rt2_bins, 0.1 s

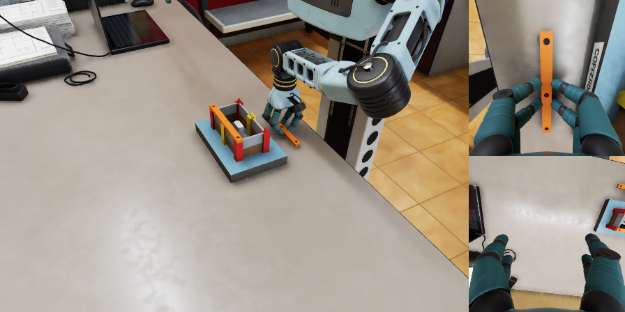R 382 -360 313, 0 0 -100, 0 100 0, 112, tips 19 -66 131, 19 66 131, -19 66 131, -19 -66 131. L 260 42 16, -1 0 -100, 98 -17 -1, 11, tips 19 13 130, 19 -14 131, -19 -14 130, -19 13 130. Camera 869 690 680, -42 -62 -66, -82 58 -2

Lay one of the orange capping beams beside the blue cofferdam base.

0 128 128 128 128 128 128 0 128 128 128 128 128 128 128 128 128 128 128 128 128 128 127 128 128 128 255 128 132 129 128 122 130 128 123 130 128 134 131
